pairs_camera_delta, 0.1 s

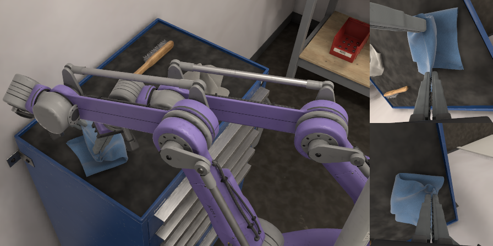R -224 66 1161, -41 53 74, -79 20 -57, 2. L -281 3 1208, 33 29 90, -81 57 11, 2. Camera 1974, 2 -64 -77

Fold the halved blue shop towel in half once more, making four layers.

R: position x=-20 y=+19 z=+8 rotation rx=-2.5 ry=+1.7 rz=-2.1 grip=-2 | L: position x=-21 y=+20 z=+6 rotation rx=+2.5 ry=+0.3 rz=-0.8 grip=+1
